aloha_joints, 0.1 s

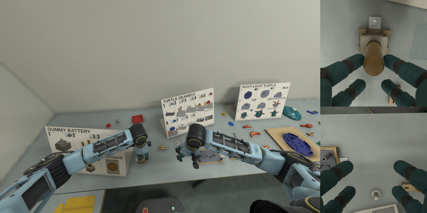R joints 31 50 -61 126 50 -93 -25, 332 -163 147, 0 0 -100, 0 100 0, 48, tips 19 -32 131, 19 32 131, -19 32 131, -19 -32 131. L joints 41 28 -73 102 47 -89 -110, 384 69 101, 0 0 -100, 100 5 0, 20, tips 18 18 131, 19 -18 131, -19 -18 131, -19 18 131. Torso joints 840. Base. Camera 134 -7 741, 70 -5 -72, -8 -100 0
[0.723, 0.495, -1.273, 1.779, 0.828, -1.558, -1.919, 0.18, 0.018, 0.018, 0.131, 0.019, -0.018, 0.131, -0.019, -0.018, 0.131, -0.019, 0.018, 0.131, 0.545, 0.874, -1.072, 2.200, 0.879, -1.628, -0.432, 0.43, 0.019, -0.032, 0.131, 0.019, 0.032, 0.131, -0.019, 0.032, 0.131, -0.019, -0.032, 0.131, 0.840, 0.000, 0.000, 0.000]

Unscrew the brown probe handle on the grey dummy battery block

[0.723, 0.495, -1.274, 1.779, 0.829, -1.558, -1.918, 0.19, 0.018, 0.019, 0.131, 0.019, -0.019, 0.131, -0.019, -0.013, 0.131, -0.019, 0.013, 0.131, 0.545, 0.874, -1.072, 2.200, 0.879, -1.628, -0.432, 0.43, 0.019, -0.033, 0.130, 0.019, 0.032, 0.131, -0.019, 0.032, 0.131, -0.019, -0.032, 0.131, 0.840, 0.000, 0.000, 0.000]
